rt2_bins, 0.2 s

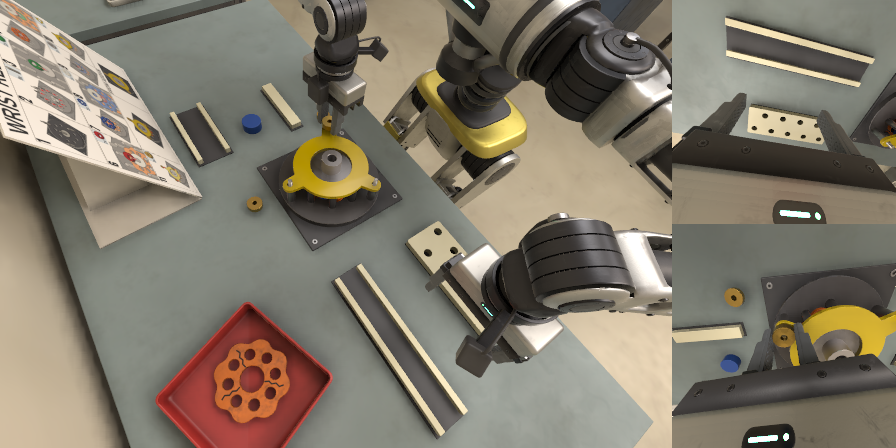R 310 -23 85, 0 0 -100, -26 97 0, 28. L 324 400 132, 0 0 -100, 12 -99 0, 99. Base. Camera 547 384 566, -27 -37 -89, -89 45 8

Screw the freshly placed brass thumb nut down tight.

0 128 128 128 128 128 42 255 128 128 128 128 128 128 24 128 128 128
